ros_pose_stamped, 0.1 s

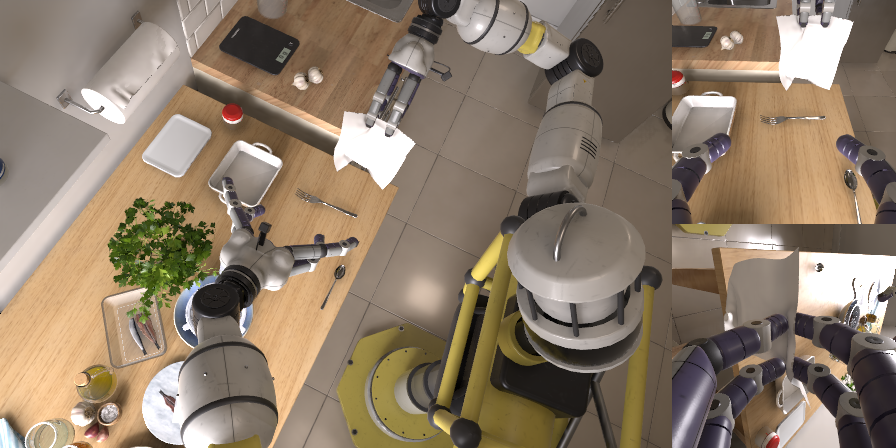R 496 -495 194, 7 74 -67, 7 66 75, 0, tips 29 -7 235, 29 17 236, -29 14 236, -29 -11 235. L 613 -117 235, -9 -88 -46, -100 9 1, 202, tips 29 159 208, 29 -164 206, -29 -80 235, -29 80 235. Camera 462 322 1295, 4 -40 -91, -93 -35 11
right_pose: {position: {x: 0.4963, y: -0.4950, z: 0.1936}, orientation: {x: 0.046, y: 0.911, z: 0.408, w: 0.020}}
right_gripper: {position: 0.0000}
right_thumb: {thumb_x: 0.0289, thumb_y: -0.0071, thumb_z: 0.2350}
right_index: {index_x: 0.0295, index_y: 0.0167, index_z: 0.2364}
right_middle: {middle_x: -0.0295, middle_y: 0.0136, middle_z: 0.2364}
right_ring: {ring_x: -0.0295, ring_y: -0.0109, ring_z: 0.2346}
left_pose: {position: {x: 0.6130, y: -0.1169, z: 0.2346}, orientation: {x: 0.578, y: -0.631, z: 0.347, w: 0.385}}
left_gripper: {position: 0.2017}
left_thumb: {thumb_x: 0.0295, thumb_y: 0.1587, thumb_z: 0.2080}
left_index: {index_x: 0.0295, index_y: -0.1642, index_z: 0.2060}
left_middle: {middle_x: -0.0295, middle_y: -0.0802, middle_z: 0.2349}
left_ring: {ring_x: -0.0295, ring_y: 0.0804, ring_z: 0.2346}

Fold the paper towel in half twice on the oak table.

right_pose: {position: {x: 0.4982, y: -0.4814, z: 0.2273}, orientation: {x: 0.046, y: 0.933, z: 0.356, w: 0.017}}
right_thumb: {thumb_x: 0.0295, thumb_y: 0.0090, thumb_z: 0.2280}
right_index: {index_x: 0.0295, index_y: -0.0092, index_z: 0.2247}
right_middle: {middle_x: -0.0295, middle_y: -0.0113, middle_z: 0.2249}
right_ring: {ring_x: -0.0295, ring_y: 0.0113, ring_z: 0.2250}
left_pose: {position: {x: 0.6134, y: -0.1166, z: 0.2343}, orientation: {x: 0.578, y: -0.630, z: 0.347, w: 0.385}}
left_index: {index_x: 0.0295, index_y: -0.1648, index_z: 0.2058}
left_ring: {ring_x: -0.0295, ring_y: 0.0809, ring_z: 0.2348}
